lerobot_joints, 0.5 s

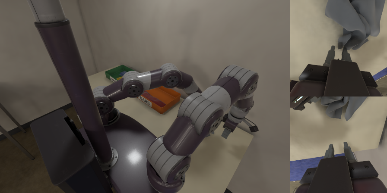R joints 9 40 23 78 0 39 -98, 514 -262 113, 0 0 -100, 100 -1 0, 34. L joints -35 65 4 71 0 40 51, 472 -103 46, -1 0 -100, 27 -96 0, 26. Torso joints 801. Base. Camera -124 -299 760, 53 57 -62, 72 -69 -3
{"right_j1.pos": 9.1, "right_j2.pos": 40.2, "right_j3.pos": 22.6, "right_j4.pos": 78.3, "right_j5.pos": -0.1, "right_j6.pos": 38.6, "right_j7.pos": -98.3, "right_grip.pos": 36, "left_j1.pos": -35.3, "left_j2.pos": 64.8, "left_j3.pos": 4.1, "left_j4.pos": 71.3, "left_j5.pos": 0.1, "left_j6.pos": 40.1, "left_j7.pos": 51.0, "left_grip.pos": 27, "t1.pos": 801.0, "forward.pos": 0.0, "left.pos": 0.0, "turn_left.pos": 0.0}

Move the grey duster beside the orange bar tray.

{"right_j1.pos": 9.1, "right_j2.pos": 40.2, "right_j3.pos": 22.6, "right_j4.pos": 78.3, "right_j5.pos": -0.1, "right_j6.pos": 38.6, "right_j7.pos": -98.3, "right_grip.pos": 36, "left_j1.pos": -35.3, "left_j2.pos": 67.9, "left_j3.pos": 4.8, "left_j4.pos": 69.4, "left_j5.pos": 0.0, "left_j6.pos": 37.6, "left_j7.pos": 52.1, "left_grip.pos": 24, "t1.pos": 801.1, "forward.pos": 0.0, "left.pos": -0.1, "turn_left.pos": 0.0}
